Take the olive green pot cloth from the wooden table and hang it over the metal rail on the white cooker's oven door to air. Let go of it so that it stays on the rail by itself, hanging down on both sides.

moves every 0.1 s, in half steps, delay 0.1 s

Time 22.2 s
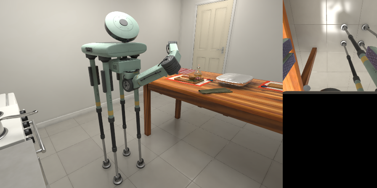C521 R560581565500600500424500435120e542544480

hold
R508498501508504501500
R522498503521508501500
R540496500537516504500
R552490500553522505500
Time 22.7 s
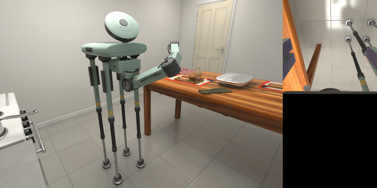C521 R565581565499599515420508441120e542550474

R563484495562526504500
R566480492562526504500
R564478490559526505500
R566474486559528505500
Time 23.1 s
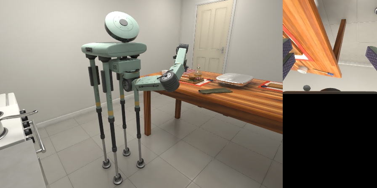C521 R579576564504582557410527467120e537571461

R566472484559526505500
R566472484560524503500
R569472483560524503500
R569470483560524503500
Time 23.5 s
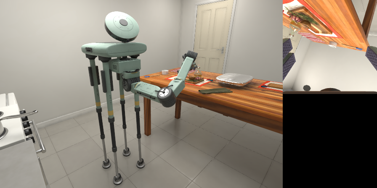C521 R592571560514554583406533495120e533587456

R568472485562522504500
R570472487562520504500
R571474488562520504500
R569474489563520502500
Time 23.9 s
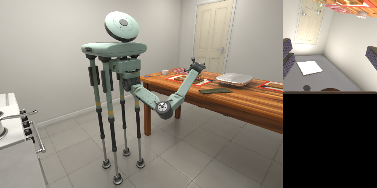C521 R607564557527513595406526523120e531610458

R567472488565522502500
R565474488563522502500
R561474487563520502500
R561474487566520505500
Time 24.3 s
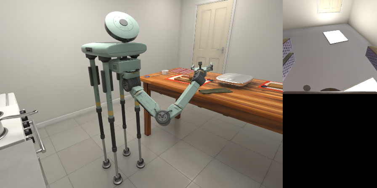C521 R622559554542470585412507546120e531630469

R556474485566522505500
R552474481566524505500
R547474478566522509500
R544474475568520512500
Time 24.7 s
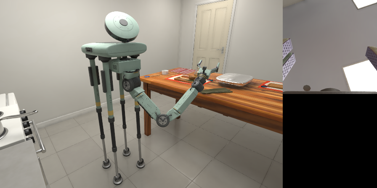C521 R634553549556437554420478556120e533646489

R540478473563520512500
R539486477558518517500
R539490477555516518500
R544492476558518523500e517492640
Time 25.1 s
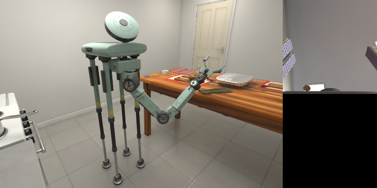C521 R644549543568428515432446549120e536653514

R549502480560520528500e522476631
R549508480559522532500e530460607
R547512484560524535500
R539514492559524538500
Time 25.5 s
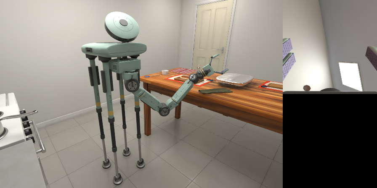C521 R656552537582451471457413524120e543646544

R530516499558524540500
R516522503556526542500
R503524505555526543500
R487526513556526546500
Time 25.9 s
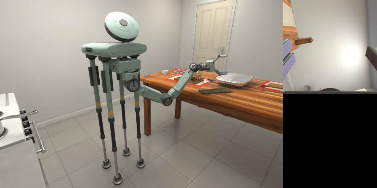C521 R660558536582496443487401489120e551628560

R476530515557524544500e518388567
R467534518555524543500e513388557
R463540517553524543500
R460546518554524541500
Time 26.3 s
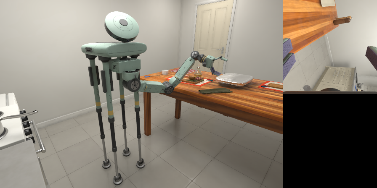C521 R655564539567539437510411455120e553610569

R462552519552522540500
R466560520551522538500e507424504
R470564522549522535500e501424511
R472568527551522536500
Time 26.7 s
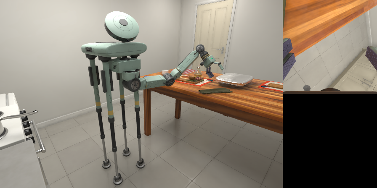C521 R646579544537581454521445419120e555588573

R473566531552520534500e497422503
R475560530552522534500e495414496
R475550538548520533500e502426480
R477532530542516526500e509446472
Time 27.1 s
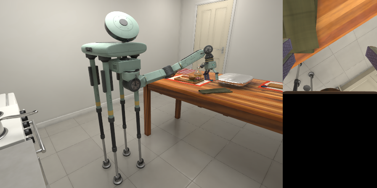C521 R641591551512598482517480403120e555576573

R482516523532512519500e505460478
R491504514516506509500
hold
R501502498
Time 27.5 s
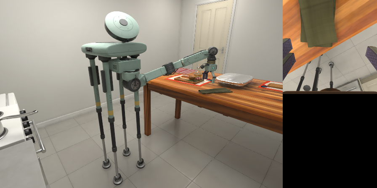C521 R638594555500600500511500401120e556567569

hold
hold
R516514508501500498493e500496494
R533528515502500494500e504496489
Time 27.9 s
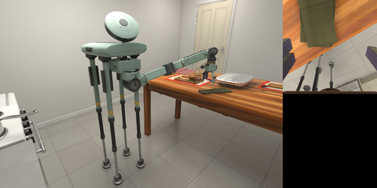C521 R639594555501600500511500401120e556567569

R549542524504498489500e508508488
R560552530503498484500e513518485
R558554528502498486500e513520481
R553552526504498487500
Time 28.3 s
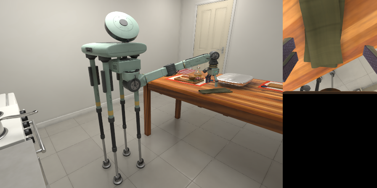C521 R650604561508600502512501401113e558568565

R540544519504500489500
R531542514503500492500
R523540508
R518544504501500496500
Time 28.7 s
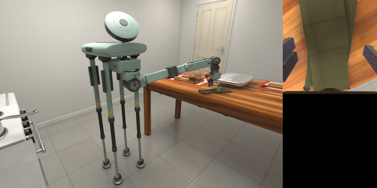C521 R658614564514599503512502401113e560572561

R511540504
R508534503
R504518499
hold
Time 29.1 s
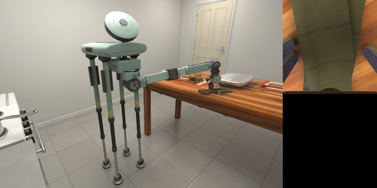C521 R660621565516599504512502401114e561576560

R504512501
hold
hold
R502502501500500500490
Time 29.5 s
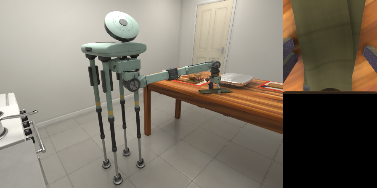C521 R660621565515599504512502401115e561576559

R502496501500500500490
R502492501500500500490
R500490500500500500465
R498490499
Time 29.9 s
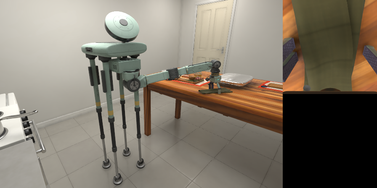C521 R660620565515599503512502401113e562576558

R498492499500500500460
R500494500500500500460
R500496500500500500460
R500496500500500500460
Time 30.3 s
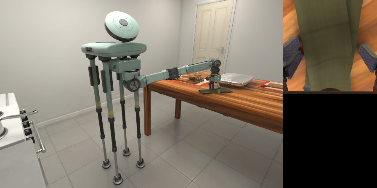C521 R660618565515599503512502401097e562575558

R500498500500500500460
R499498497500500500490
R498500499500500500490
R500502500500500500490
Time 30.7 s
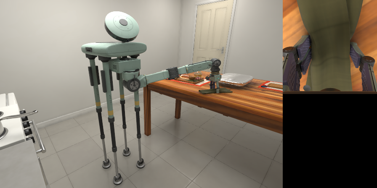C521 R659617565515599504512502401068e562574558

R502500501500500500490
R501502498500500500490
R500504500500500500490
R500502500500500500490
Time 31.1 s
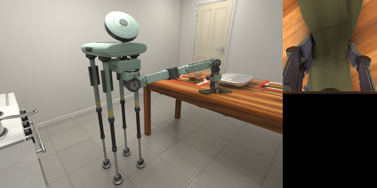C521 R659617565515599504512502401057e562574558

R501504498498500499490
R501504498498500499490
R502504501500500500490
R503504499500500500490
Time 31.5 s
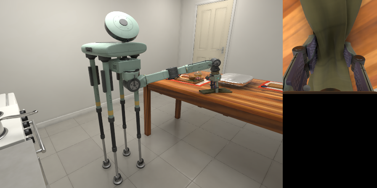C521 R659617565515599504512502401042e561574559

R501506496498500499490
R501506498498500499490
R501506498500500500490
R501506496500500500490
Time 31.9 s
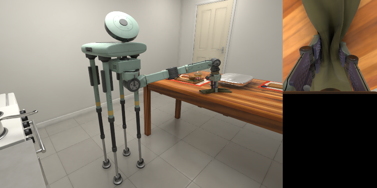C521 R659617565515599504512502401029e561574559

R501506498498500499490
R503506499498500499490
R503504499498500499491
R501504496498500499493
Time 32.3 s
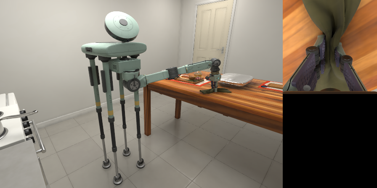C521 R659617565516599504512502401012e561574559

R500504500500500500494
R500504500499500502494
R501500498499500502494
R494484494
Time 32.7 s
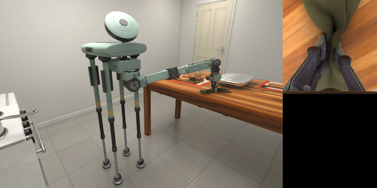C521 R659617565515599504512502401011e561574559

R483462488
R473436479
R468420468
R462418456499504497500
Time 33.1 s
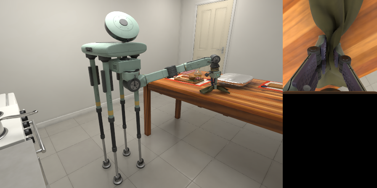C521 R655607561515599504512502401011e559572563

R457424446499506497500e479472531
R454428434499508497500e482472523
R454438424499510497500e487478515
R456452416499514497500e486476510
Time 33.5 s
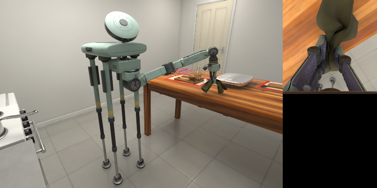C521 R644589546519598503506502400011e554565570

R455464412499516497500e487472508
R455474407499516496500e495482503
R456482403497516495500e498494499
R458486404497518495500e502496494
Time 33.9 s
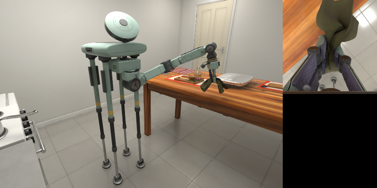C521 R635583529523597502496502400011e552562572

R456484403497518495500e506496489
R452486404500518494500e504492489
R450490408500518494500e497474489
R447490407497520495500e495472490
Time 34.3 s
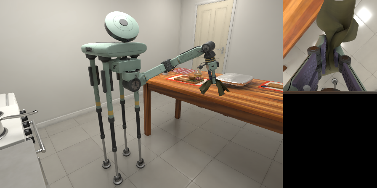C521 R624580506528596498482503402011e553558570

R445492410497520495500e503486484
R447494417497518495500e508496482
R452494427497516495500e508496482
R462494443497512497500e508496484
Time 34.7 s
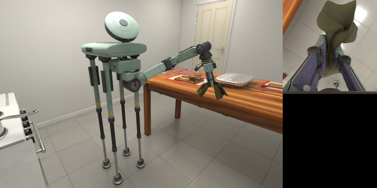C521 R612579488532594493470503405011e553556566

R475496462498510499500e506496487
R487500481
R496500492
hold
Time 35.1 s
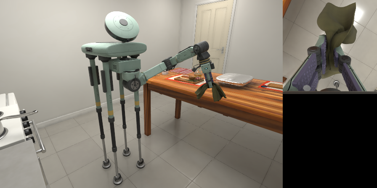C521 R608578483532594491466502406011e554555564

hold
hold
R484500484499506497500
R468500464499510496500
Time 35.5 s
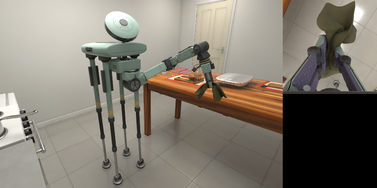C521 R608578482532594490465502406011e554555564

R450500446499514496500
R437498435497518495500e504490480
R429498428497522495500
R423498428497522495500
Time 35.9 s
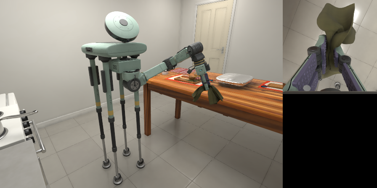C521 R594578468535592484453503412011e556554560

R418500429495522496500e509496472
R416502430495524496500e507492471
R416500435496524494500e509492467
R414500436496524494500e510494463
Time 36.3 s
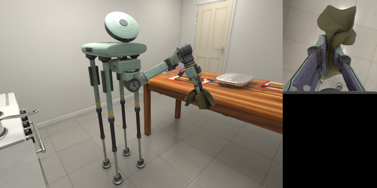C521 R578578454535591477441502420011e557553555

R413500440495524496500e509494461
R408502440495524496500e507492458
R408504447495524496500e506492458
R406504448494526498500e506494456
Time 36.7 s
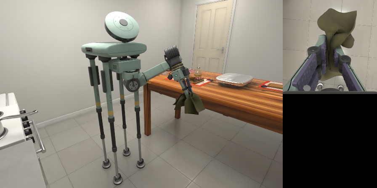C521 R555578440534588467426503433010e559550543

R404504452494526498500e508500450
R399506454495526496500e516518434
R402508459494526498500e514522433
R401510461494526498500
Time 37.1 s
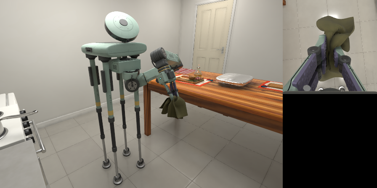C521 R534580430528586457415502448010e561552530

R400510465494526498500
R399512469496526499500
R396514472496528499500
R394514476494528500500e497518425
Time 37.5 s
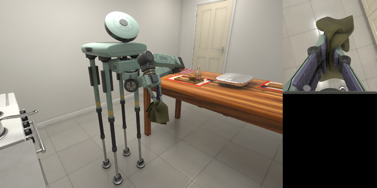C521 R511582423521584450406502465010e560551516

R395516480494528500500e494522422
R396518483496526501500
R393516486496528501500
R392516490496528501500
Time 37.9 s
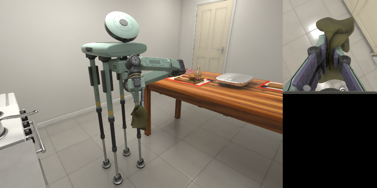C521 R491586420512582444402502482010e559553504

R393518492496528501500e471492436
R392518496496528501500e468508424
R392518500496528501500e465526415
R392518502496528501500e459518419
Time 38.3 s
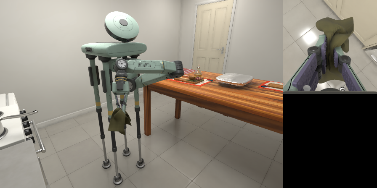C521 R467589419500580440400501502010e552553488

R394518507497526501500e455500432
R391516512497526501500
R396516514497526503500
R397518519497526503500
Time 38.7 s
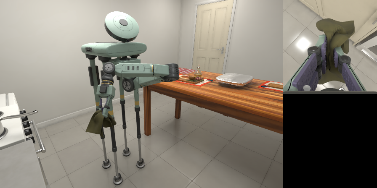C521 R443593421488579440402501521010e541554472

R396516523497526501500e440494446
R397516525497526501500e433512440
R396516529497526501500e429530434
R398518529499526502500e426524444
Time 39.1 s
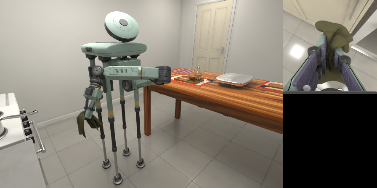C521 R420597426476577442408501540010e527554459

R401516533499524502500
R401514539499524502500
R400514541499524502500
R402516541499524502500e421502472
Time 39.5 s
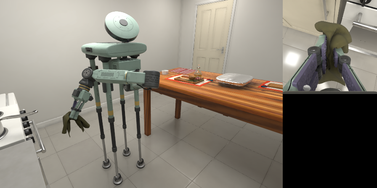C521 R398601434465577447417501555010e510557448

R401516543499524502500e417500477
R403514546499524502500e418502481
R412514543499522502500e425506486
R422512539499520502500e432508490
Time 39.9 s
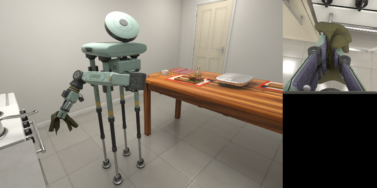C521 R376604444456577453427500569010e491557442

R441508531499514502500
R459506522499510502500
R480502510499506502500
hold
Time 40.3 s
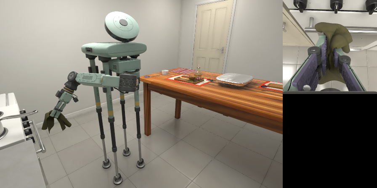C521 R365606450451576457434500575010e478559441

hold
hold
hold
hold
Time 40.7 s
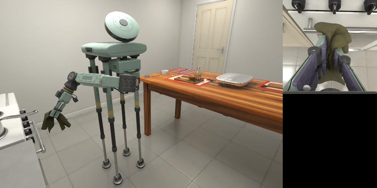C521 R365606450451576457434500575010e478559441

hold
hold
hold
hold
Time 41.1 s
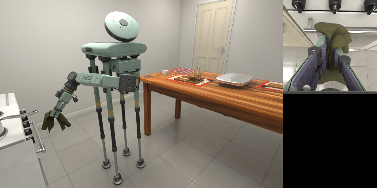C521 R365606450451576457434500575010e478559441

hold
hold
hold
hold
hold
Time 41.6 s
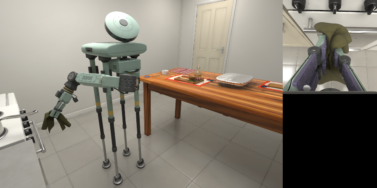C521 R365606450451576457434500575010e478559441

hold
hold
hold
R479506506
R454514510500502500500
